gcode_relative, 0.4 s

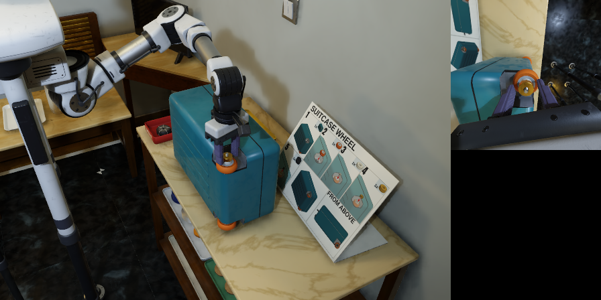R 559 -333 288, 0 -1 -100, -96 -26 0, 44. Base. Camera 153 -1120 1006, 36 70 -62, 89 -45 0

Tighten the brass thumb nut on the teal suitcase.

G91 G1 X0.0 Y0.0 Z0.0 A0.0 B0.0 C0.0 S39.5
